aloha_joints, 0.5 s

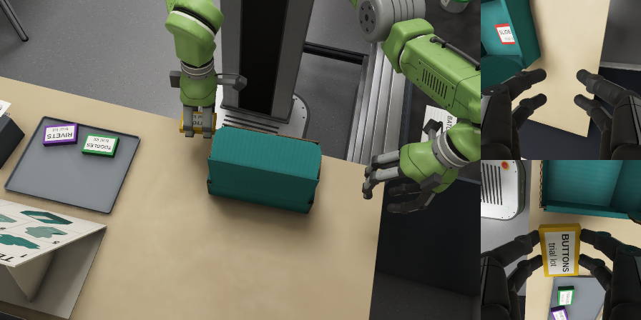R joints -27 -31 96 46 47 -133 64, 445 -20 115, 10 1 -99, 97 20 10, 43, tips 18 -30 146, 18 29 145, -18 29 145, -18 -30 146. L joints 32 3 76 32 84 -149 -55, 523 363 150, 14 -34 -93, 8 94 -33, 36, tips 19 26 146, 18 -26 147, -18 -27 147, -18 26 147. Torso joints 705. Base. Camera 886 173 841, -45 -11 -88, -27 96 2
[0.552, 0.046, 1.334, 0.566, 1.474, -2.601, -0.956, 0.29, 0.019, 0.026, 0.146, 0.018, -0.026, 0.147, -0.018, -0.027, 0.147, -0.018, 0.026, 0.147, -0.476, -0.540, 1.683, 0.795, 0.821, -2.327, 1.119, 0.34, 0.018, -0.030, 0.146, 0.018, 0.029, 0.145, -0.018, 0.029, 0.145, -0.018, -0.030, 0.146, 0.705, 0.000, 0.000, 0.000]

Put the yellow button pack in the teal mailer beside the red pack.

[0.551, 0.047, 1.333, 0.566, 1.473, -2.600, -0.956, 0.29, 0.018, 0.026, 0.147, 0.018, -0.026, 0.147, -0.018, -0.026, 0.146, -0.018, 0.026, 0.147, -0.679, -0.221, 1.543, 0.563, 0.751, -2.255, 1.414, 0.22, 0.018, -0.006, 0.138, 0.018, -0.007, 0.131, -0.018, -0.006, 0.131, -0.018, 0.006, 0.132, 0.705, 0.000, 0.000, 0.000]
